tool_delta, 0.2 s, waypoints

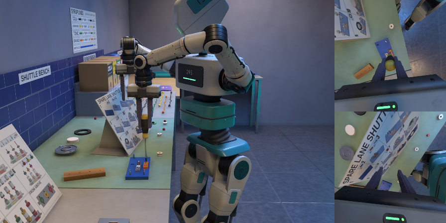R -183 316 1540, 0 100 -1, 96 0 28, 54. L -94 375 1273, 0 100 0, 98 0 -20, 29. Base. Camera 565, 0 24 97, 100 1 0

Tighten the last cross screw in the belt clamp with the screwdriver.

R500500500 L500500507500500454471 B500500500
